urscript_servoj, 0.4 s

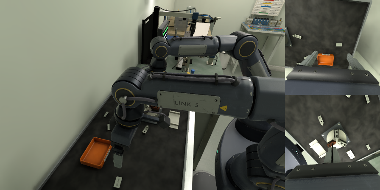R joints -45 55 -13 49 -5 89 139, 511 103 1088, 0 0 -100, 98 -22 0, 4. L joints 14 11 -2 81 -19 77 2, 446 413 1118, 10 3 -99, -28 96 0, 100. Torso joints 522. Base. Camera 260 633 1530, 41 -68 -60, -85 -53 3
servoj([-0.7785, 0.9667, -0.2329, 0.8503, -0.0909, 1.5464, 2.4265]) # right
rq_move(247) # right
servoj([0.2475, 0.1836, -0.0275, 1.4203, -0.3342, 1.3366, 0.0336]) # left
rq_move(24) # left
set_torso([0.522])
set_base([0.000, 0.000, 0.0000])

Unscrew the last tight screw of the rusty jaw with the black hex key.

servoj([-0.7791, 0.9655, -0.2361, 0.8781, -0.0886, 1.5186, 2.4441]) # right
rq_move(255) # right
set_base([0.000, 0.000, 0.0002])
